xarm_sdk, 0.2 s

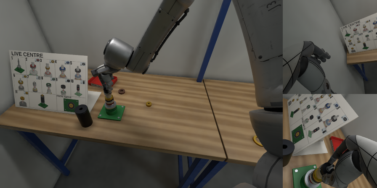R 636 -47 165, -1 1 -100, 95 32 0, 15, tips 15 29 134, 16 71 135, 7 49 68, -11 46 60. L 460 523 501, 0 0 -100, -100 0 0, 104, tips 9 10 133, 25 -112 135, 7 -113 135, -11 -113 131. Base. Head -20 41. Camera 134 -27 557, 70 -26 -66, -34 -94 0
right.set_servo_cartesian([635.7, -46.9, 165.2, -179.8, -0.5, 108.6])
right.set_gripper_position(119)
right.move_thumb(15.0, 29.1, 134.1)
right.move_index(16.0, 71.2, 135.1)
right.move_middle(6.9, 48.5, 67.6)
right.move_ring(-11.1, 46.2, 60.3)
left.set_servo_cartesian([460.5, 523.0, 500.7, 179.8, 0.0, -90.0])
left.set_gripper_position(850)
left.move_thumb(8.8, 9.9, 133.1)
left.move_index(24.9, -112.5, 134.8)
left.move_middle(6.5, -112.6, 135.3)
left.move_ring(-11.4, -113.2, 131.3)
base.move(0.0, 0.0, 0.0)
head.move(-20.1, 41.5)

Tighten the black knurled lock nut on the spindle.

right.set_servo_cartesian([635.9, -45.4, 165.9, -180.3, -0.2, 84.1])
right.set_gripper_position(0)
right.move_thumb(19.0, 68.3, 117.7)
right.move_index(23.0, 35.6, 118.7)
right.move_middle(6.8, 47.8, 68.1)
right.move_ring(-11.1, 45.4, 60.8)
left.set_servo_cartesian([459.7, 523.6, 500.7, 179.8, -0.1, -90.0])
base.move(-0.1, 0.0, 0.0)
